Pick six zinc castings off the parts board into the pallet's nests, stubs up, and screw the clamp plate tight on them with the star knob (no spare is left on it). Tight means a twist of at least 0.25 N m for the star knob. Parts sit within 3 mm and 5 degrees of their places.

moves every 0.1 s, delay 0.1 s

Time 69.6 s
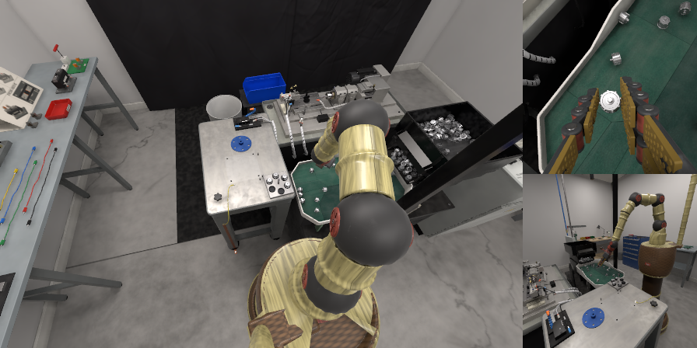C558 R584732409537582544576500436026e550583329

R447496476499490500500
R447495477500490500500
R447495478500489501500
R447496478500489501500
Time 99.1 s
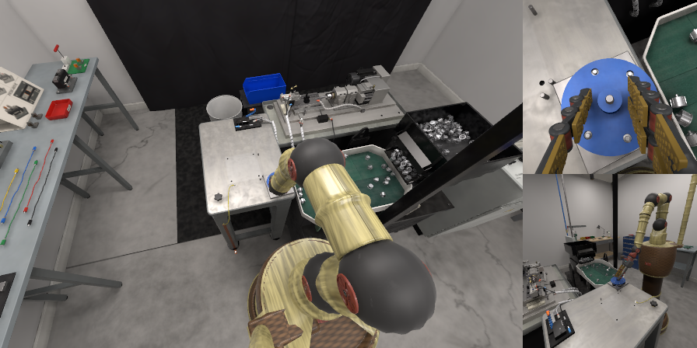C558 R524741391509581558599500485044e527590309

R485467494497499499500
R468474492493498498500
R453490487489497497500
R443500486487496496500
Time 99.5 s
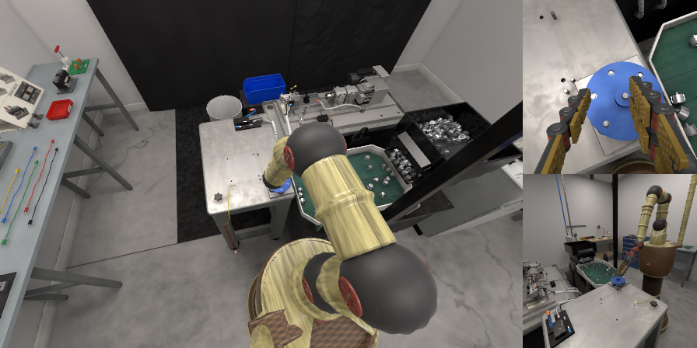C558 R514731390509584553599497487051e523578310

R441502485487496495500
R443501484488496497500
R446501483488497499500
R450500484488497501500
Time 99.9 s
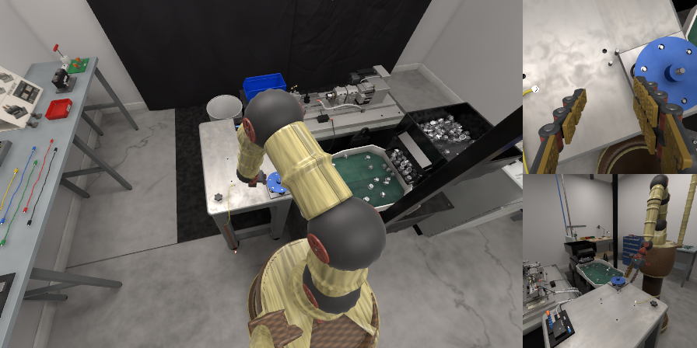C558 R492732383512591539599490493058e506571320

R453501486488497502500
R457501487489498503500
R461501488489498504500
R464501489489498504500
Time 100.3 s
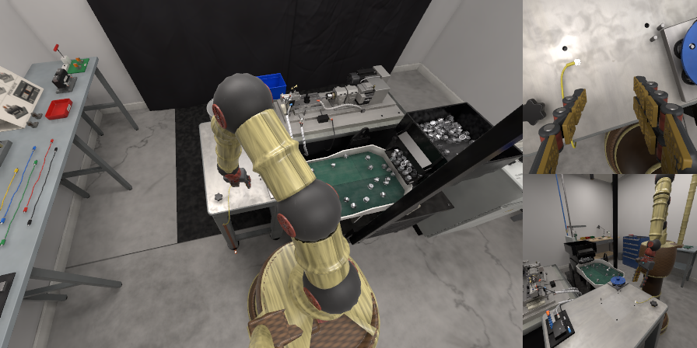C558 R473732378509596525600491497058e492567327

R465502490489498504500
R463503489488499504500
R459504487487499505500
R460511488489498505500
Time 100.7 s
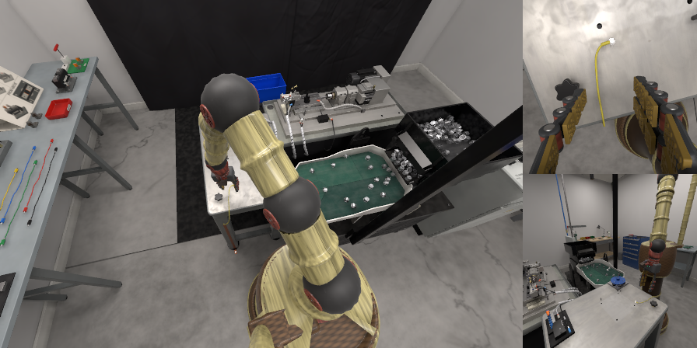C558 R458733374504599510600496500058e486569329

R466522490492498504500
R476527492
R486523495
R495513498
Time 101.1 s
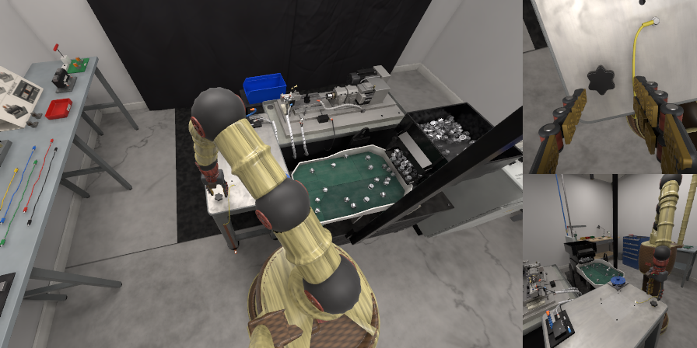C558 R446741371501600500600499502058e479578331

R500505498
hold
hold
hold
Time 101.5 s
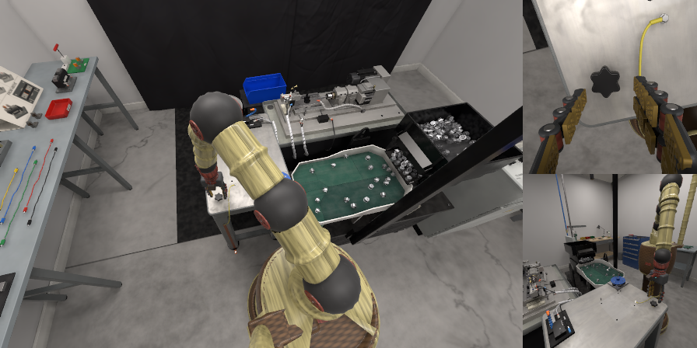C558 R445744371500600500600500502058e477581332

hold
hold
R501498500
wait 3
R500504502500500500496
R498510503
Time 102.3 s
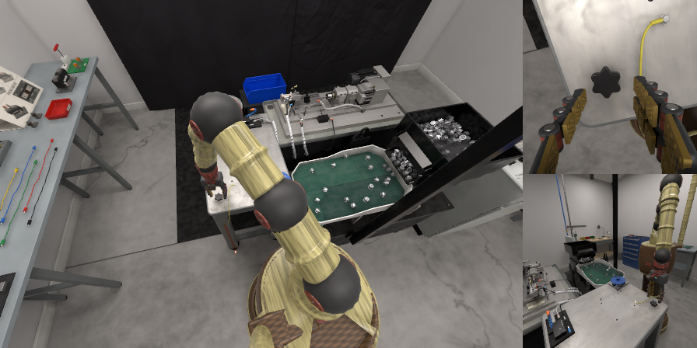C558 R445744371500600501600500502058e477581333

R498517503
R499521502500499500500
R500518501
R501512499
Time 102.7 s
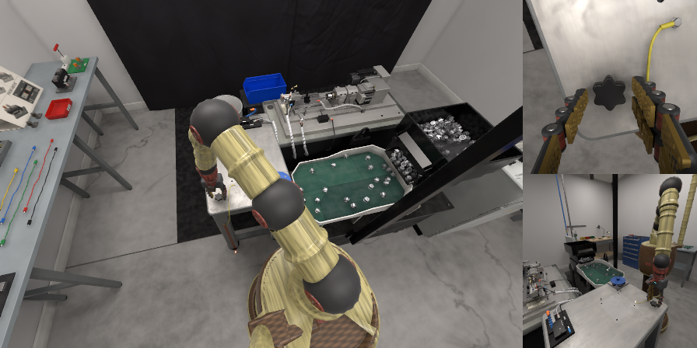C558 R444752372501600500600499503054e475587335

R501504499
hold
hold
R501498500500500500460
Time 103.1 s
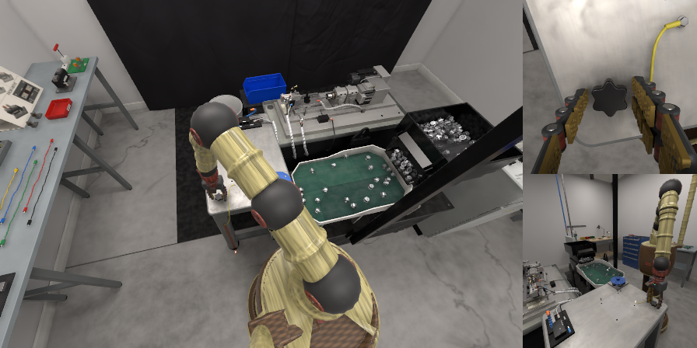C558 R444754372500600500600500503054e474590336

R501499500500500500460
R501499500500500500460
hold
R502498499500500501460
